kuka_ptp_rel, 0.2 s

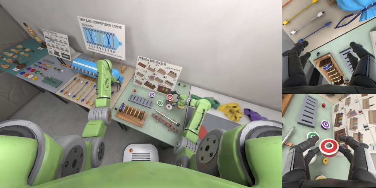R joints 35 -19 44 70 86 -102 5, 517 -253 124, 57 59 -58, 82 -32 48, 51, tips 18 -34 147, 18 33 146, -18 34 147, -18 -34 147. L joints 4 9 47 54 127 135 -108, 585 244 170, 7 6 -100, 60 -80 0, 110, tips 18 63 147, 18 -63 147, -18 -62 147, -18 63 147. Torso joints 810. Base. Head 0 57. Camera 103 0 823, 54 0 -84, 0 -100 0

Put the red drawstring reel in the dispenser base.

R: PTP_REL {A1 -2.33, A2 -0.56, A3 0.25, A4 1.48, A5 -0.58, A6 -2.06, A7 -3.77}
R: GRIP(51.2)
L: GRIP(110.2)
